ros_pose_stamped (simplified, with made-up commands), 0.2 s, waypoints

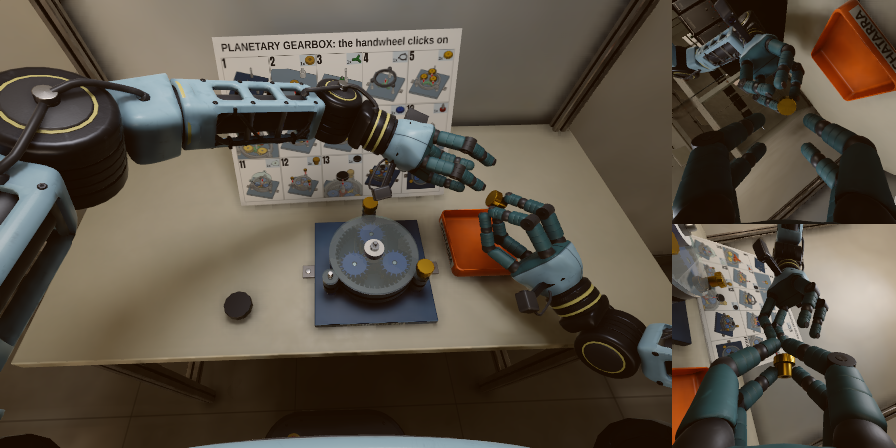R 408 -250 146, 80 54 25, -8 -32 94, 1, tips 19 -11 129, 19 6 128, -19 15 131, -19 -14 131. L 455 -209 178, -27 -91 -30, 62 8 -78, 39, tips 19 28 131, 19 -27 131, -19 -28 131, -19 27 131. Base. Head -1 56. Camera 125 -4 537, 56 -1 -83, -2 -100 0
right_pose: {position: {x: 0.4082, y: -0.2503, z: 0.1464}, orientation: {x: 0.346, y: 0.505, z: 0.734, w: 0.293}}
right_gripper: {position: 0.0009}
right_thumb: {thumb_x: 0.0186, thumb_y: -0.0109, thumb_z: 0.1291}
right_index: {index_x: 0.0186, index_y: 0.0062, index_z: 0.1279}
right_middle: {middle_x: -0.0186, middle_y: 0.0153, middle_z: 0.1308}
right_ring: {ring_x: -0.0186, ring_y: -0.0135, ring_z: 0.1309}
left_pose: {position: {x: 0.4549, y: -0.2092, z: 0.1784}, orientation: {x: 0.348, y: 0.728, z: -0.583, w: 0.094}}
left_gripper: {position: 0.0386}
left_thumb: {thumb_x: 0.0186, thumb_y: 0.0275, thumb_z: 0.1306}
left_index: {index_x: 0.0186, index_y: -0.0273, index_z: 0.1313}
left_middle: {middle_x: -0.0186, middle_y: -0.0278, middle_z: 0.1308}
left_ring: {ring_x: -0.0186, ring_y: 0.0274, ring_z: 0.1311}
base: {forward: 0.0000, left: 0.0000, turn_left: 0.000}
head: {pan: -0.022, tilt: 0.970}

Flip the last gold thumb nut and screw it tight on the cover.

right_pose: {position: {x: 0.4078, y: -0.2502, z: 0.1471}, orientation: {x: 0.345, y: 0.505, z: 0.735, w: 0.293}}
right_gripper: {position: 0.0059}
right_thumb: {thumb_x: 0.0186, thumb_y: -0.0104, thumb_z: 0.1286}
right_index: {index_x: 0.0186, index_y: 0.0056, index_z: 0.1275}
right_middle: {middle_x: -0.0186, middle_y: 0.0069, middle_z: 0.1276}
right_ring: {ring_x: -0.0186, ring_y: -0.0038, ring_z: 0.1274}
left_pose: {position: {x: 0.4569, y: -0.2118, z: 0.1708}, orientation: {x: 0.189, y: 0.793, z: -0.579, w: -0.014}}
left_gripper: {position: 0.0388}
left_index: {index_x: 0.0186, index_y: -0.0277, index_z: 0.1304}
base: {forward: 0.0001, left: 0.0001, turn_left: 0.000}
